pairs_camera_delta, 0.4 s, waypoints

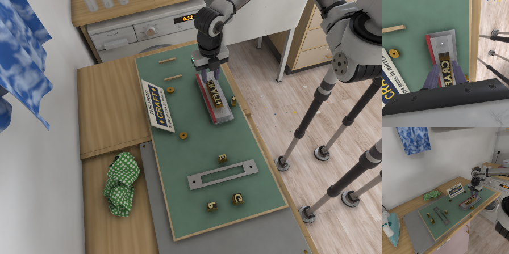R 68 -173 909, 8 53 85, 94 -32 11, 33. Base. Camera 1624, -8 -53 -84

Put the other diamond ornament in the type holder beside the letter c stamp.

position x=+11 y=+0 z=-23 rotation rx=-1.6 ry=-8.6 rz=-14.3 grip=+4
